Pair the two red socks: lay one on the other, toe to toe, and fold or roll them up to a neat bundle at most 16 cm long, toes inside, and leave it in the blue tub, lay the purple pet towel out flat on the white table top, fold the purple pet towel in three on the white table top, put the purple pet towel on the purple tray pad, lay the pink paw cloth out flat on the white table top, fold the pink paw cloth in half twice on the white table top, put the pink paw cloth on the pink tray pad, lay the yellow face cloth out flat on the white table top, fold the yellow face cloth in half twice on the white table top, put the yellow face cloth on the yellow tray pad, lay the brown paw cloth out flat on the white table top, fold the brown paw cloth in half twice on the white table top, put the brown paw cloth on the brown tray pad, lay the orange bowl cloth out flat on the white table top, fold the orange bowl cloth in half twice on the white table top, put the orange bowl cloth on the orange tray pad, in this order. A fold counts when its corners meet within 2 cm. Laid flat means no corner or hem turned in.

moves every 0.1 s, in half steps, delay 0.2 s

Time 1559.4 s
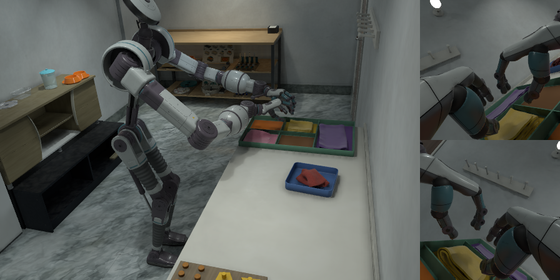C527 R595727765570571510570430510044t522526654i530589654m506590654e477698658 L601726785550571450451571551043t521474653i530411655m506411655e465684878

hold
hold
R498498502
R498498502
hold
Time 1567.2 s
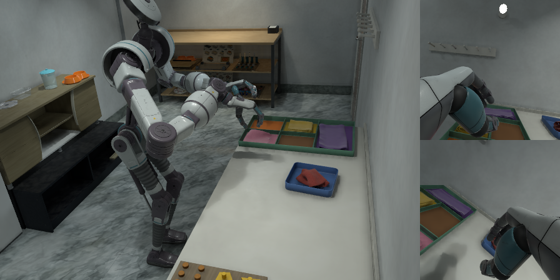C527 R538699681525597495595474482046t521525653i529591654m506591655e440668590 L543699772550553431419556484031t521468653i530417655m506416654e412696885

B500498500
B500495500
B500493500
L499498496 B500491500
B499489500
B499486500
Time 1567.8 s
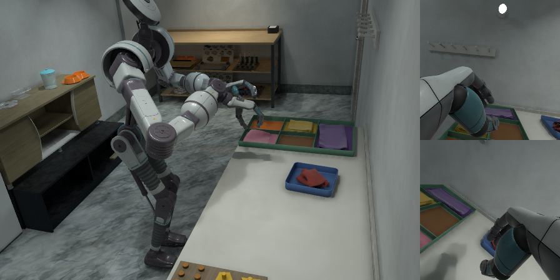C527 R537699679525597495595474482046t521525653i529591654m506591655e439668587 L542699770550553431419556484031t521468653i530417655m506416654e412696882

B499484500
B499482500
R500500498 B499481500
B500479500
B500476500
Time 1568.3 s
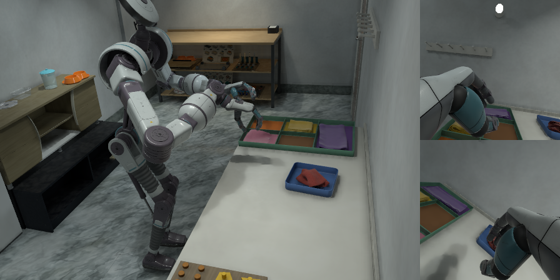C527 R535699671525597495595474482046t521525653i529591654m506591655e437668579 L540699761550553431419556484031t521468653i530417655m506416654e410696874

B499474500
B498473500
B499471500
B499469500
B499468500
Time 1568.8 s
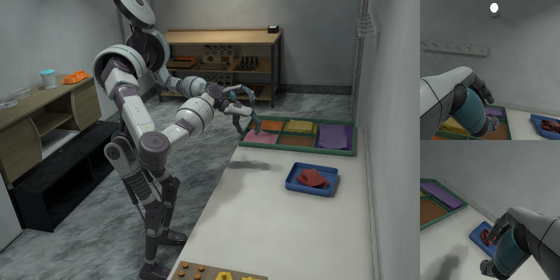C527 R532699657525597495595474482046t521525653i529591654m506591655e434668565 L537699748550553431419556484031t521468653i530417655m506416654e407696861

B498466500
B498465500
B499464500
B499463499
B499461499
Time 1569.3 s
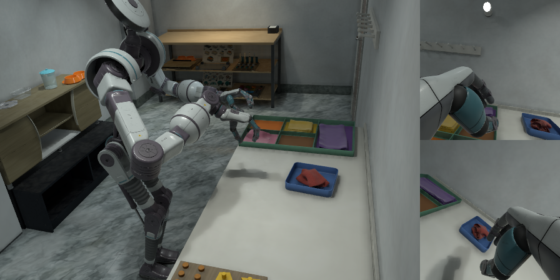C527 R529699642525597495595474482046t521525653i529591654m506591655e431668552 L533699732550553431419556484031t521468653i530417655m506416654e403696847

B498460500
B498460500
B498460500
B499459500
B499458500
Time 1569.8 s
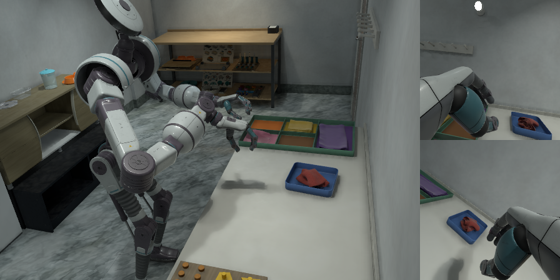C527 R523699619525597495595474482046t521525653i529591654m506591655e425668528 L528699710550553431419556485031t521468653i530417655m506416654e398696823

B498458500
B498458500
B498458500
B498458500
B498459500
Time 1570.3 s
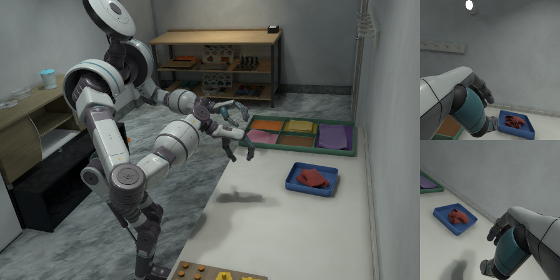C527 R518699598525597495595474482046t521525653i529591654m506591655e420668506 L523699688550553431419556485031t521468653i530417655m506416654e393696801

B499459500
B499459500
B499460500
B498461500
B498462500
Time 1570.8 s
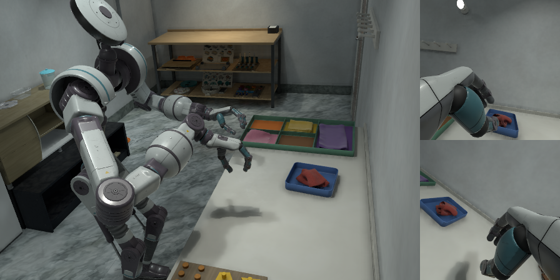C527 R514699577525597495595474482046t521525653i529591654m506591655e415668485 L518699667550553431419556484031t521468653i530417655m506416654e388696780

B498462500
B499463500
B499465500
B499466500
B498468500
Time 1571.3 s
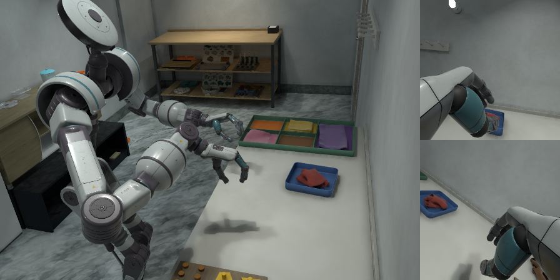C527 R509699557525597495595474482046t521525653i529591654m506591655e411668466 L514699648550553431419556485031t521468653i530417655m506416654e384696761

B499469500
B499471499
B499472499
B499474500
B499476500
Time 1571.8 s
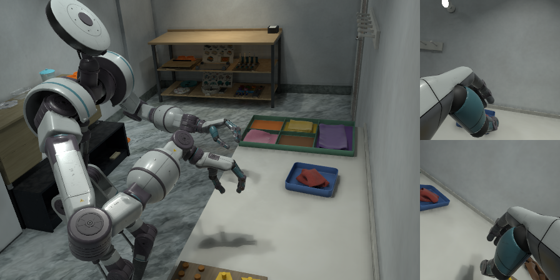C527 R505699542525597495595474482046t521525653i529591654m506591655e407668450 L510699632550553431419556485031t521468653i530417655m506416654e380696746

B499478500
B499480500
B499482500
B499485500
B500487500
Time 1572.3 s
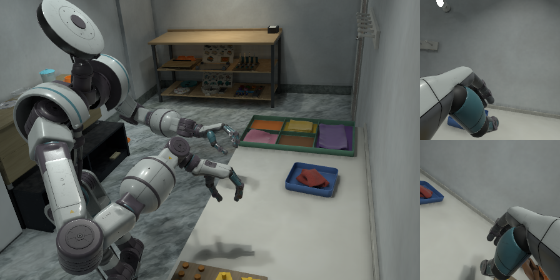C527 R503699531525597495595474482046t521525653i529591654m506591655e404668439 L507699621550553431419556485031t521468653i530417655m506416654e378696735

B500489500
B500491500
B499493500
B500495500
hold
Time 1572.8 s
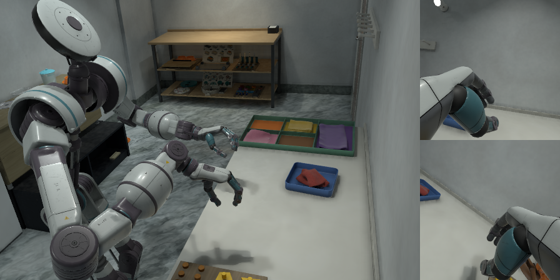C527 R501699525525597495595474482046t521525653i529591654m506591655e403668434 L506699616550553431419556485031t521468653i530417655m506416654e376696729

hold
hold
hold
hold
hold
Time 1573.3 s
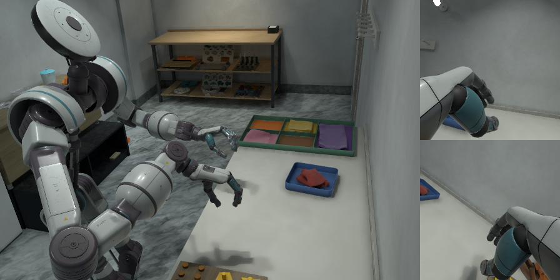C527 R502699525525597495595474482046t521525653i529591654m506591655e403668433 L506699616550553431419556485031t521468653i530417655m506416654e376696729

hold
hold
R505500481500502502500
R507500460500506502500
R511500433501508504500
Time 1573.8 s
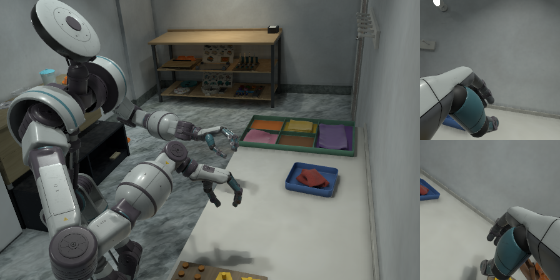C527 R502699524525597495595475481046t521525653i529591654m506591655e403668433 L506699616550553431419556485031t521468653i530417655m506416654e376696729

R514504416503510506500
R518504404503512506500e453462465
R517506398503512506500
R517504396501512504500
R517508398503512506500
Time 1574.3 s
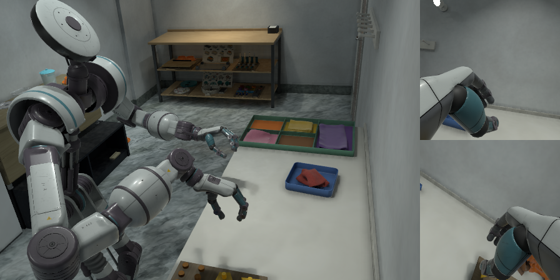C527 R505700505521598494594479473046t521525653i529591654m506591655e395663427 L506699616550553431419556485031t521468653i530417655m506416654e376696729

R519508399503514506500e468472479
R521508397501514506500
R521510397501514506500
R521510399503512504500
R519514399503512506500
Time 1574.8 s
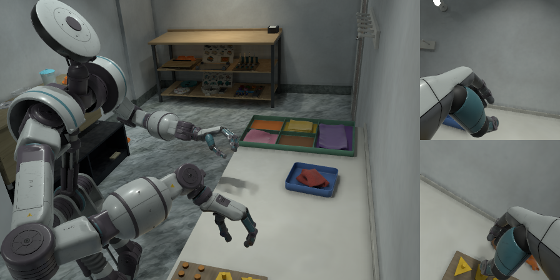C527 R510702475514599494591485461046t521525653i529591654m506591655e384654421 L506699616550553431419556485031t521468653i530417655m506416654e376696729

R517514400501514506500e486482492
R519518399501514504500
R520522401503514504500
R518534404505514505500
R520532403503516506500
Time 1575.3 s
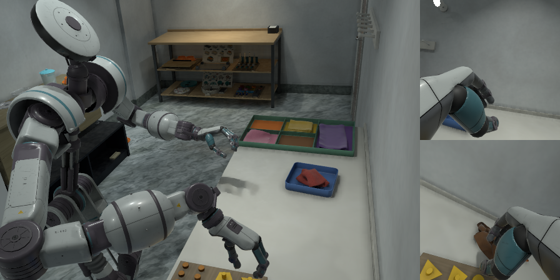C527 R515707448508600496586491450046t521525653i529591654m506591655e380651419 L506699616550553431419556485031t521468653i530417655m506416654e376696729

R520536403503516506500
R519538408503514506500e513504504
R515542412503514504500
R516538418501512504500
R511532433501510504500
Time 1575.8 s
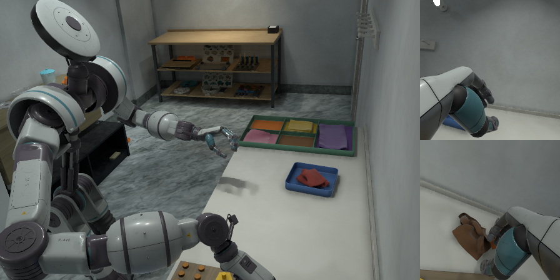C527 R520716424502600499579498439046t521525653i529591654m506591655e383652420 L506699616550553431419556485031t521468653i530417655m506416654e376696729

R508522452500508502500
R504514477
R501506494
hold
hold
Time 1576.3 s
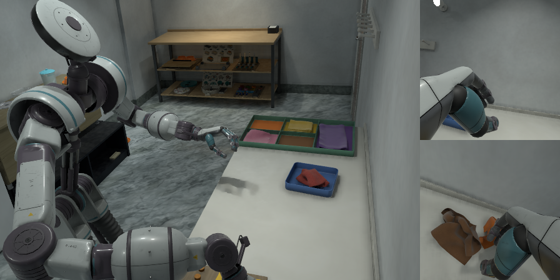C527 R522722413500600500575500434046t521525653i529591654m506591655e386654422 L506699616550553431419556485031t521468653i530417655m506416654e376696729

R505504503500494500500
R507506505500488500500
R512510508500480500500i500499500
R512514510500474498500t500501500
R514518512500472498500t500502500m500499500
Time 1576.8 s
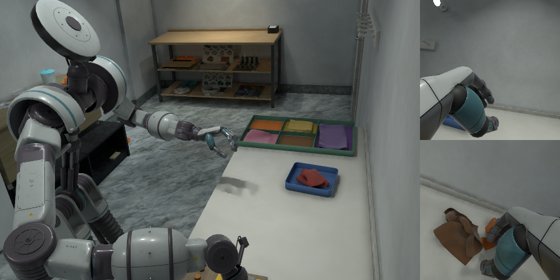C527 R523723414500600500581500441046t521525653i529591654m506591655e387655422 L506699616550553431419556485031t521468653i530417655m506416654e376696729

R514518510500470498500t500506499i500498500m500498499e504498499
R516518509500468498500t500500501i500501500m500499500
R514520510500468498500t500503500i500498500m500498500
R514522510502468500500t500498501i500500501m500500501
R514522508502468500500t500499500
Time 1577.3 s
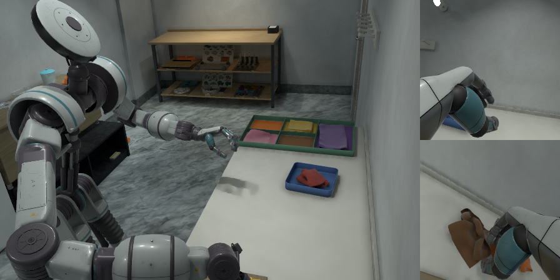C527 R527728417501600499594499465042t521527653i529590654m506589654e388655422 L506699616550553431419556485031t521468653i530417655m506416654e376696729

R514522508500468498500m500501500
R514524510500468498500i501499500m500500499
R514524508500468500500
R514524508502468500500
R512524510502468500500
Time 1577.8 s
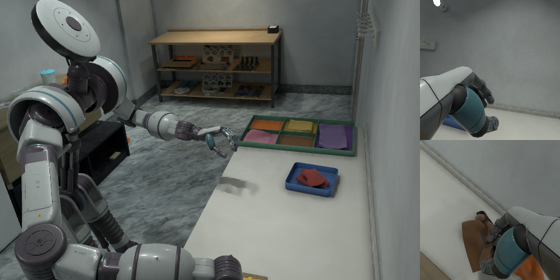C527 R530734419501600499600499494042t521527653i530589655m506589654e392658424 L506699616550553431419556485031t521468653i530417655m506416654e376696729

R512526510500470500500t500501500m500499501
R512526508500470498500
R509530507500468500500
R507534503500470500500e532516521
R504534501500474500500
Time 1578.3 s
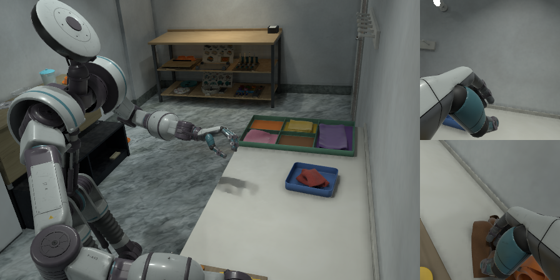C527 R533740421502600500598498520041t521527653i530589655m506589655e397662428 L506699616550553431419556485031t521468653i530417655m506416654e376696729

R502530500500482500500
R500528500500488500500
R500522500
R498518498
R500512500
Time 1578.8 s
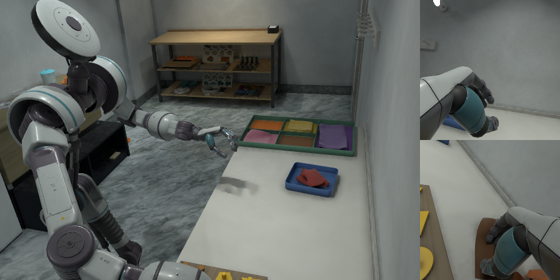C527 R534748422502600501593498538041t521527653i530589655m506588655e404667433 L506699616550553431419556485031t521468653i530417655m506416654e376696729

R500510502
R500510502
R500510500i499499500
hold
hold
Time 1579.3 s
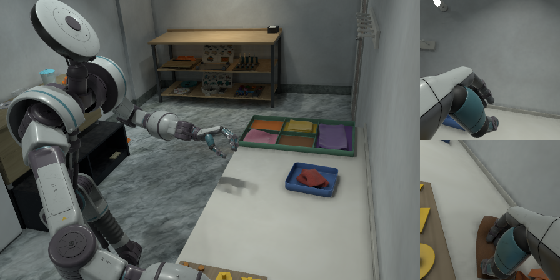C527 R534750422502600500593498537041t521528653i530588655m506588655e405668434 L506699616550553431419556485031t521468653i530417655m506416654e376696729

Rt501500500
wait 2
Rt501503501i500498500m500497500
Rt501507499i500494499m500497499
Rt502516497i500489497m500494498
Rt502520495i500487497m500493498
R502508502t502522494i500486496m500492498
R502506502m500494499
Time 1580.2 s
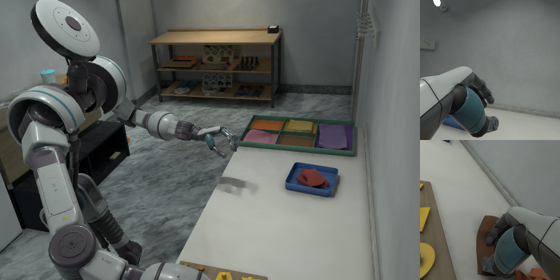C527 R533750421501600500593499537020t522540651i529577652m506582653e405668434 L506699616550553431419556485031t521468653i530417655m506416654e376696729

Rt500505500i500496500
Rt500496502i500501501m500499501
Rt499494503i500502502
Rt499494502i500503501
Rt499492503i500505502m500502502
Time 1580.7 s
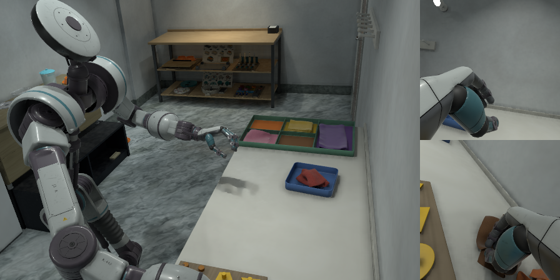C527 R534750422502600501593498537006t522548650i529572652m506577653e405668434 L506699616550553431419556485031t521468653i530417655m506416654e376696729

Rt499492503i501506502m500503502
Rt499489503i501506502m500502501
Rt499495502i500501501m500499501
Rt500500501i500498500m500499500
Rt501511498i500492498m500496499
R500508498t502519493i500487495m500493497
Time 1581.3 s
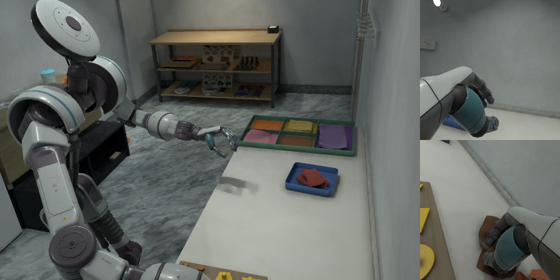C527 R534750422502600500593498537015t521543652i530577654m506578654e405668434 L506699616550553431419556485031t521468653i530417655m506416654e376696729

Rt503524490i499484494m500491496
Rt503518493
Rt503519492m500495498
Rt504520492i500486495m501495499
Rt504521491i500485494m501496499
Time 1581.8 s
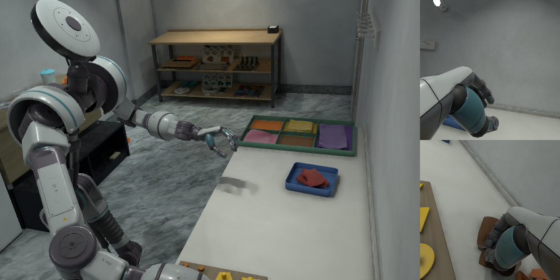C527 R534750422502600501593498537000t521551650i529571652m506571651e405668434 L506699616550553431419556485031t521468653i530417655m506416654e376696729

Rm500496499
R500504500t504522491i500484494m500495499
hold
Ri499483494
Rt503522490m500495498
Rt503523490i499482493
hold
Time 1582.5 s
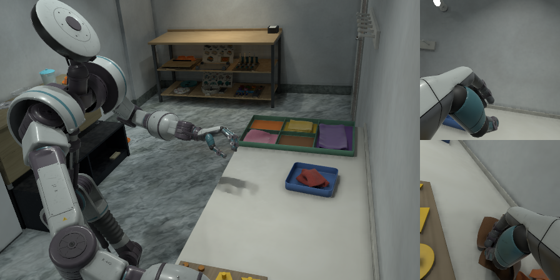C527 R534750422502600501593498537000t521552651i529571653m506568652e405668434 L506699616550553431419556485031t521468653i530417655m506416654e376696729

hold
R500500500m501495498
R500492502i498481493
R501482504
R501474506t504523490
R501470506t504524490m500495498
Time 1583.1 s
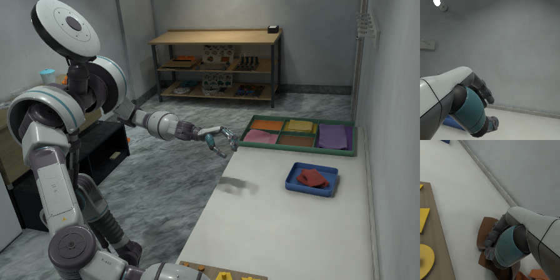C527 R534749422502600501593498537000t521553651i530570654m507567652e404667433 L506699616550553431419556485031t521468653i530417655m506416654e376696729

R503470506
R504470510i500480492
R504472510t504524489m500494498
R502474510
R504474510t504523489
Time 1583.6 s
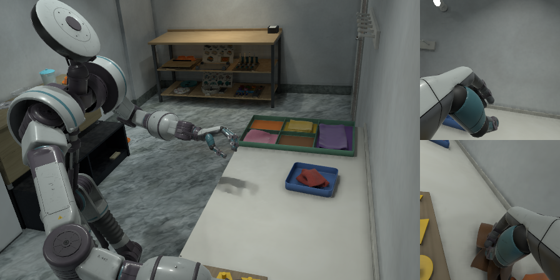C527 R535741424502600500593498537000t521554651i532570654m506566652e403664431 L506699616550553431419556485031t521468653i530417655m506416654e376696729

R503480508
R501484506
hold
R500498500
hold
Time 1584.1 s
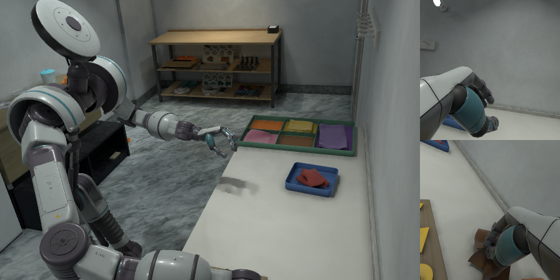C527 R535736426502600500593498537000t520556650i532570654m506566653e402662430 L506699616550553431419556485031t521468653i530417655m506416654e376696729

hold
hold
hold
Rt505517493m500496498
hold
Ri497483493
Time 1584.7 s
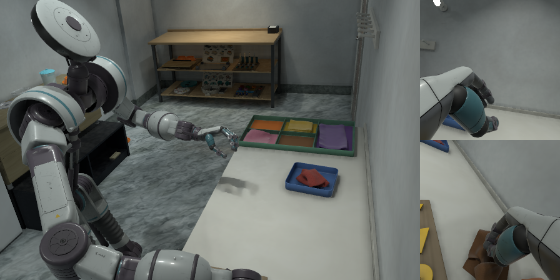C527 R535736426502600500593498537000t520561648i532567653m506564652e402663430 L506699616550553431419556485031t521468653i530417655m506416654e376696729

Rt505517492m501495498
Ri497482492
hold
R502500502t505510496i500486495m500498499
R503500504500502500500t504497501i501495498m500502501
R505502505500504500500t503483504i501504500m500509502
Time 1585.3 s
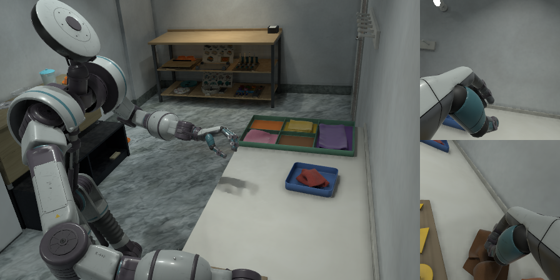C527 R535736426502600501593498537000t518561649i529568654m506564652e402663430 L506699616550553431419556485031t521468653i530417655m506416654e376696729

R505504507500504500500t502486504i499502500m500505502e504494499
R508504509500506500500t502485504i500505501m500507502
R507504507500506500500t501494502i500503501m500502501
R505508507500506500500t500494500i500505500m500505500
R503508506500506500500t500499500i500501500m500501500
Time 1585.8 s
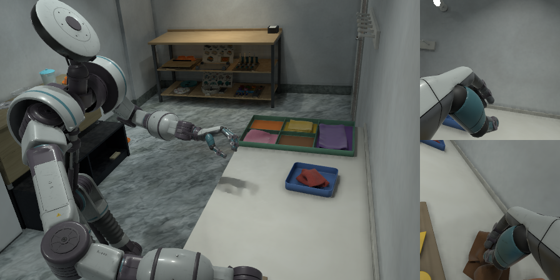C527 R537737428502600501594498533008t521544653i530572655m506572655e403662430 L506699616550553431419556485031t521468653i530417655m506416654e376696729

R503508504500506500500t500496500i500503500m500503500
R502510502500506500500t500499500i500501500m500501500
R502514502500506500500t500495500i500505500m500505500
R500516502500506500500t500499500i500501500m500501500
R500520500500508500500t500496500i500504500m500504500
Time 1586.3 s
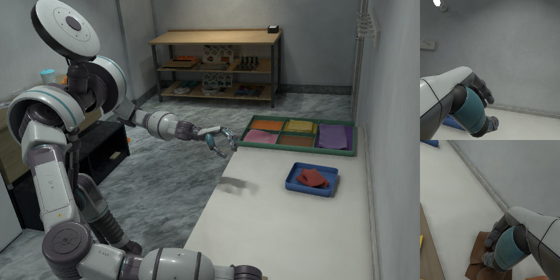C527 R538739428502600501596498528014t521541653i530575655m506575655e403662431 L506699616550553431419556485031t521468653i530417655m506416654e376696729

R500526500500508500500t500499500i500501500m500501500
R500528500500506500500t500496500i500504500m500504500
R500524500t500493500i500507500m500507500
R502516500t500490500i500510500m500510500
R500514500t500489500i500511500m500511500
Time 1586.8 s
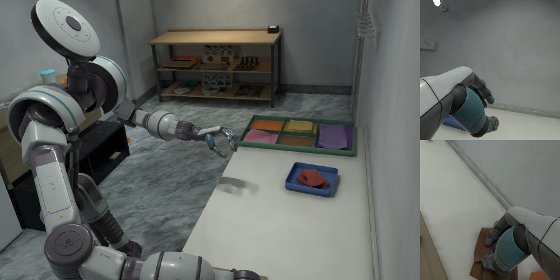C527 R538745428501600501597499523026t521535653i530581655m506581655e403665432 L506699616550553431419556485031t521468653i530417655m506416654e376696729

R500516500t500489500i500511500m500511500
R500518498t500488500i500511500m500512500
R500516500m500511500
R500512500m500508500
R500510500i500502500m500505500
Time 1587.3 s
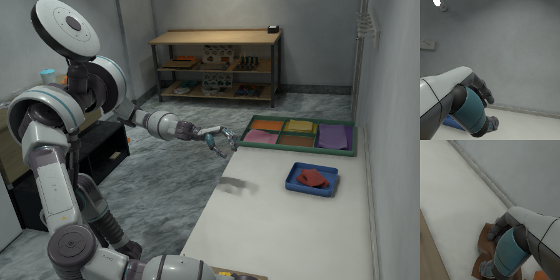C527 R538749428502600501597498523059t521518653i530597655m506598654e404667433 L506699616550553431419556485031t521468653i530417655m506416654e376696729

R500512500i500502500m500504500
hold
Rt501500500
Rm500502501
hold
Rm499501501
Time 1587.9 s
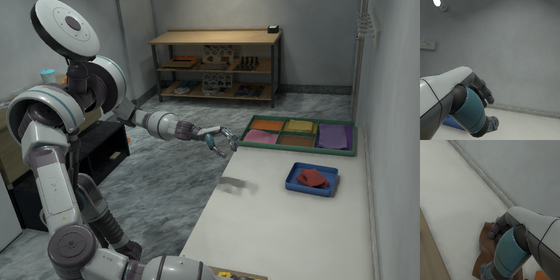C527 R538750428502600501597498523063t521517653i530599655m506601654e404668433 L506699616550553431419556485031t521468653i530417655m506416654e376696729

hold
Rt501502500i500499500m500501501
Ri500497500m500496501
Rt501511499i500493499m500497500
Rt502522497i500486498m500494499
Rt502531494i500480497m500490499
Rt502526494i500483497m500489499
Rt501513497m500491500
Rt499500501i500496500m500494500
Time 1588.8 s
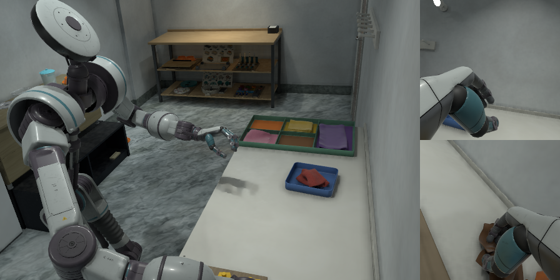C527 R538750428502600501597498523019t523546648i530580652m506590652e404668434 L506699616550553431419556485031t521468653i530417655m506416654e376696729

Rt499494503i500501502
Rt499491503i500504502m500499501
Rt499486503i500509502m500502502
Rt499483503i500511502m500504502
Ri500510502m500504502
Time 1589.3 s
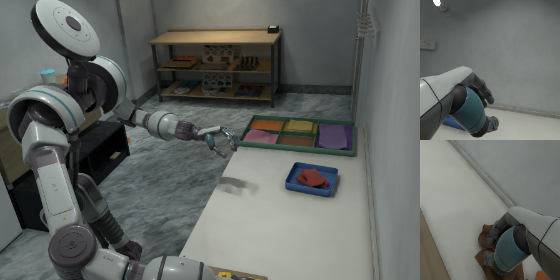C527 R538750428502600501597498523022t522541651i530579653m506585652e404668434 L506699616550553431419556485031t521468653i530417655m506416654e376696729

Rt499492501i500508501m500504502
Rt499495501i500507501m500504502
Rt500496501m500504502
Rt500500501i500501501m500501502
Rt500504500i500498500m500500501
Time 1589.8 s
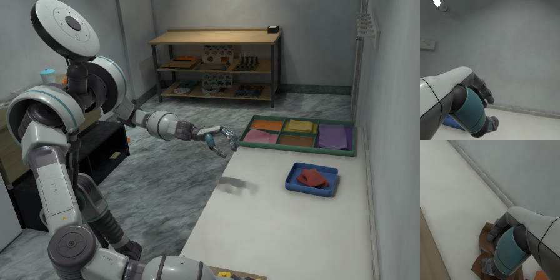C527 R538750428502600501597498523041t521527653i530590655m506588654e404668433 L506699616550553431419556485031t521468653i530417655m506416654e376696729

Rt501513498i500493499m500497500
Rt502520495i500488497m500494498
Rt502520495i500487497m500493498
Rt501518495i500488497m500493499
Rt501513496i500490498m500494500
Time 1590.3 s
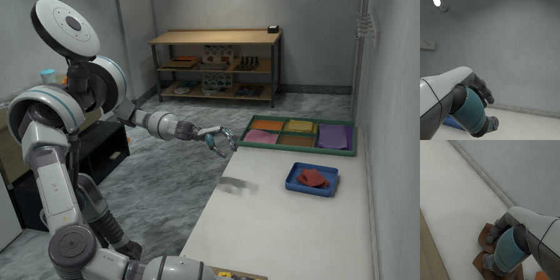C527 R538750428502600501597498523020t523542651i530581653m506583653e404668434 L506699616550553431419556485031t521468653i530417655m506416654e376696729

Rt501511496i500491497m500494499
Rt501510496i500491497m500494499
Rt501510497i500491498m500495499
Rt501511496i499490497m500495499
Rt501514495i499487496m500494499
Rt501515495m500494499
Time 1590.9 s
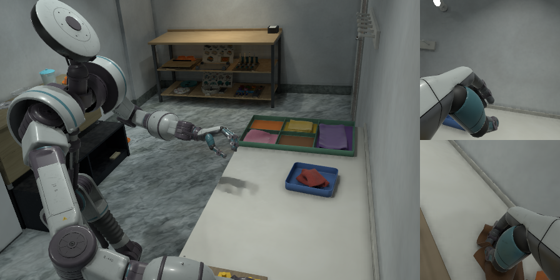C527 R538750428502600501597498523000t523553648i529573652m506575652e404668434 L506699616550553431419556485031t521468653i530417655m506416654e376696729

Rt501516494i500486496m501494499
Rt502517493i500485495m501493498
Ri500484495
Rt502518493i500483494m500493498
hold
Rt502519492m500493498
Rt501520491i499482493m500493497
Rm500492497
hold
hold
Rm501493497
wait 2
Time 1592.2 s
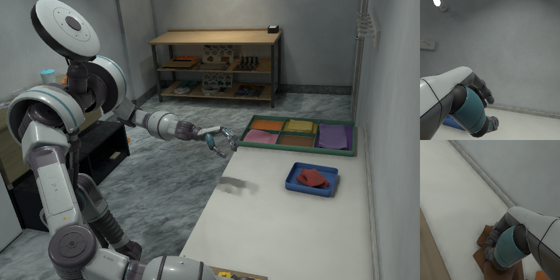C527 R538750428502600501597498523000t523553650i529573654m506571653e404668434 L506699616550553431419556485031t521468653i530417655m506416654e376696729

R500500500
R502492502
R502482502
R504472501
R504466501
R505466503e500480490
R505466503
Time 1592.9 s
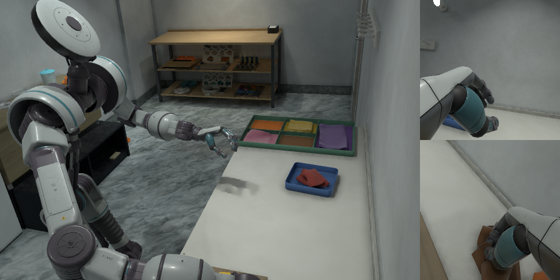C527 R539745429502600501597498523000t523553650i529573654m506571653e404666432 L506699616550553431419556485031t521468653i530417655m506416654e376696729

R507464503
R509466503
R509470503
R507478503
R507482503
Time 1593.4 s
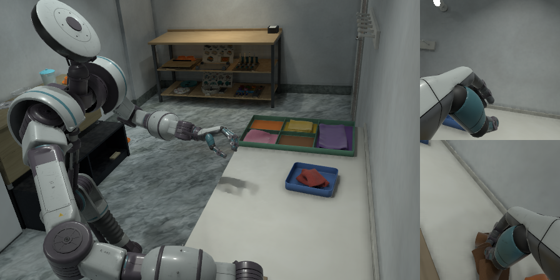C527 R540736429502600500597498523000t523553650i529573654m506571653e404661431 L506699616550553431419556485031t521468653i530417655m506416654e376696729

hold
hold
hold
R500500500
hold
